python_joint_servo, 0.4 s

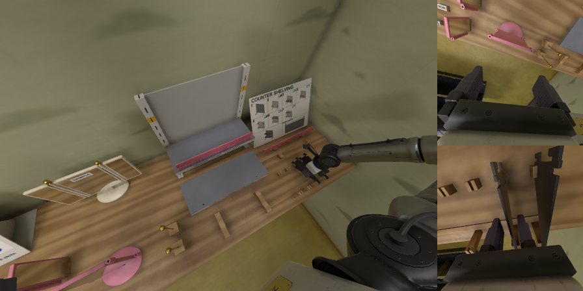R joints 51 101 -107 112 71 -37 27, 184 -572 68, 0 1 -100, -14 -99 -1, 28. L joints -12 121 21 131 117 -76 46, 351 340 439, 0 0 -100, 0 -100 0, 94. Torso joints 410. Head -35 58. Camera 217 -40 765, 43 -30 -85, -57 -82 0
right.servo_j([0.886, 1.767, -1.866, 1.960, 1.247, -0.638, 0.475])
right.gripper.move(0.028)
left.servo_j([-0.205, 2.105, 0.360, 2.283, 2.050, -1.323, 0.804])
left.gripper.move(0.094)
torso.move(0.410)
head.move(-0.610, 1.012)

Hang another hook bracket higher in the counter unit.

right.servo_j([0.875, 1.748, -1.883, 1.939, 1.237, -0.605, 0.481])
right.gripper.move(0.000)
head.move(-0.607, 1.012)
